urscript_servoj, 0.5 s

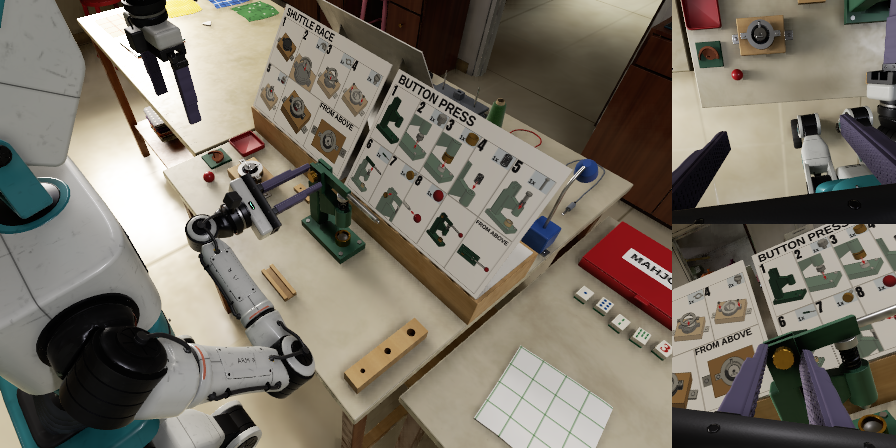R joints 38 9 -75 112 -48 -91 100, 533 -3 192, 100 -7 0, -6 -87 -49, 38. L joints -23 141 50 102 138 -93 45, 379 225 343, 0 0 -100, 0 -100 0, 128. Torso joints 301. Base. Camera 107 -556 833, 44 49 -75, 74 -67 0
servoj([0.6713, 0.1584, -1.3014, 1.9549, -0.8418, -1.5897, 1.7470]) # right
rq_move(180) # right
servoj([-0.3929, 2.4531, 0.8684, 1.7723, 2.4039, -1.6239, 0.7847]) # left
rq_move(0) # left
set_torso([0.301])
set_base([0.000, 0.000, 0.0000])

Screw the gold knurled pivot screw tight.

rq_move(200) # right
set_base([0.000, 0.000, -0.0001])
